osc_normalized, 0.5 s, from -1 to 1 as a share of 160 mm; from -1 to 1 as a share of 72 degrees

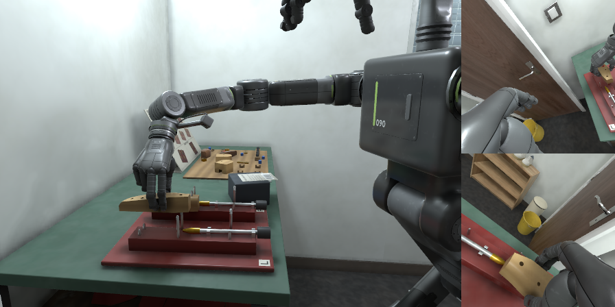R 605 -20 111, 1 -1 -100, 24 97 -1, 36, tips 15 20 124, 24 71 125, 7 71 125, -10 43 56, -22 41 51. L 358 225 444, 0 0 -100, -100 -10 0, 96, tips 15 12 123, 21 -106 124, 4 -106 125, -13 -107 122, -28 -104 102. Base. Camera 553 631 361, -15 -96 -22, -99 15 0

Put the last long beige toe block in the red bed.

[-0.001, 0.000, -0.082, 0.000, 0.000, 0.000, 0.55, 0.000, 0.000, 0.000, 0.000, 0.000, 0.000, 0.000, 0.000, 0.000, 0.000, 0.000, 0.000, 0.000, 0.000, 0.000, 0.000, 0.000, 0.000, 0.000, 0.000, 0.000, -1.00, 0.000, 0.000, 0.000, 0.000, 0.000, 0.000, 0.000, 0.000, 0.000, 0.000, 0.000, 0.000, 0.000, 0.000, 0.000, 0.000, 0.000, 0.000]
